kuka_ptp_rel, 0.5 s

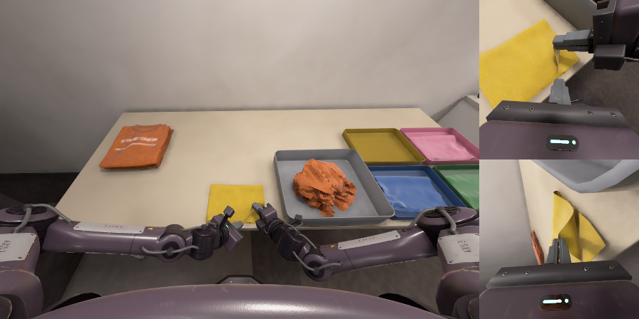R joints 50 46 -124 112 50 -34 -39, 421 -72 56, 78 42 -46, -41 -22 -89, 1. L joints 50 47 -109 122 5 -44 63, 351 -8 51, 47 -47 -74, -71 -71 0, 0. Torso joints 788. Base. Head 0 50. Camera 130 -15 698, 64 1 -77, 0 -100 -1

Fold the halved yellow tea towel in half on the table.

R: PTP_REL {A1 -4.50, A2 -0.38, A3 2.17, A4 -2.54, A5 3.60, A6 4.53, A7 -2.72}
R: GRIP(1.1)
L: PTP_REL {A1 0.01, A2 0.00, A3 0.02, A4 0.06, A5 -0.03, A6 -0.08, A7 0.01}
